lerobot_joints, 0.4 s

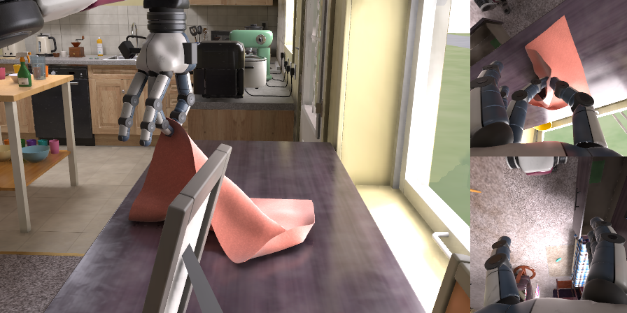R joints 143 -6 53 80 -27 -73 -33, 454 73 1229, 0 0 -100, 0 100 0, 126, tips 0 -75 145, 23 74 147, 0 74 147, -23 74 147. L joints 143 64 -144 85 70 -97 167, -170 691 1206, 0 0 -100, -84 55 0, 0, tips 0 9 145, 23 -78 145, 0 -3 148, -23 -78 145. Torso joints 288. Camera 606 828 1382, -96 -4 -28, -4 100 1
{"right_j1.pos": 143.1, "right_j2.pos": -6.3, "right_j3.pos": 52.9, "right_j4.pos": 80.2, "right_j5.pos": -26.9, "right_j6.pos": -72.9, "right_j7.pos": -33.2, "right_grip.pos": 100, "right_thumb_x.pos": 0.0, "right_thumb_y.pos": -75.3, "right_thumb_z.pos": 145.1, "right_index_x.pos": 23.0, "right_index_y.pos": 73.6, "right_index_z.pos": 146.7, "right_middle_x.pos": 0.0, "right_middle_y.pos": 73.6, "right_middle_z.pos": 146.7, "right_ring_x.pos": -23.0, "right_ring_y.pos": 73.6, "right_ring_z.pos": 146.7, "left_j1.pos": 143.0, "left_j2.pos": 64.0, "left_j3.pos": -144.4, "left_j4.pos": 84.7, "left_j5.pos": 70.3, "left_j6.pos": -96.6, "left_j7.pos": 166.8, "left_grip.pos": 0, "left_thumb_x.pos": 0.0, "left_thumb_y.pos": 8.9, "left_thumb_z.pos": 145.1, "left_index_x.pos": 23.0, "left_index_y.pos": -77.7, "left_index_z.pos": 144.9, "left_middle_x.pos": 0.0, "left_middle_y.pos": -3.2, "left_middle_z.pos": 147.7, "left_ring_x.pos": -23.0, "left_ring_y.pos": -77.7, "left_ring_z.pos": 145.4, "t1.pos": 288.0}

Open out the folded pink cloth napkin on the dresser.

{"right_j1.pos": 143.1, "right_j2.pos": -6.3, "right_j3.pos": 52.9, "right_j4.pos": 80.2, "right_j5.pos": -26.9, "right_j6.pos": -72.9, "right_j7.pos": -33.2, "right_grip.pos": 100, "right_thumb_x.pos": 0.0, "right_thumb_y.pos": -75.3, "right_thumb_z.pos": 145.1, "right_index_x.pos": 23.0, "right_index_y.pos": 73.6, "right_index_z.pos": 146.8, "right_middle_x.pos": 0.0, "right_middle_y.pos": 73.6, "right_middle_z.pos": 146.8, "right_ring_x.pos": -23.0, "right_ring_y.pos": 73.6, "right_ring_z.pos": 146.8, "left_j1.pos": 144.0, "left_j2.pos": 66.5, "left_j3.pos": -142.8, "left_j4.pos": 89.6, "left_j5.pos": 71.5, "left_j6.pos": -91.9, "left_j7.pos": 162.6, "left_grip.pos": 0, "left_thumb_x.pos": 0.0, "left_thumb_y.pos": -6.1, "left_thumb_z.pos": 138.0, "left_index_x.pos": 23.0, "left_index_y.pos": -77.4, "left_index_z.pos": 145.1, "left_middle_x.pos": 0.0, "left_middle_y.pos": 22.5, "left_middle_z.pos": 132.3, "left_ring_x.pos": -23.0, "left_ring_y.pos": -77.6, "left_ring_z.pos": 145.5, "t1.pos": 288.0}
